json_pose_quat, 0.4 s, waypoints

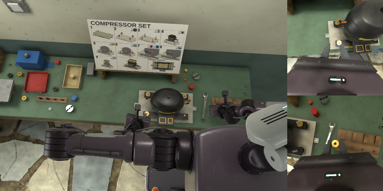R 378 -77 75, 47 10 -88, 24 -97 2, 24. L 292 305 130, 56 -10 -82, -17 -98 0, 32. Base. Camera -15 275 1339, 32 2 -95, 5 -100 0
{"right": {"position": [0.378, -0.077, 0.075], "rotation": [0.021, -0.962, -0.118, -0.245], "gripper": 0.024}, "left": {"position": [0.292, 0.305, 0.130], "rotation": [0.028, 0.951, -0.082, 0.298], "gripper": 0.032}, "base": [0.000, 0.000, 0.000]}

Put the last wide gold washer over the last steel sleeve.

{"right": {"position": [0.341, 0.023, 0.073], "rotation": [0.034, -0.952, -0.177, -0.246], "gripper": 0.022}, "left": {"position": [0.292, 0.305, 0.129]}}
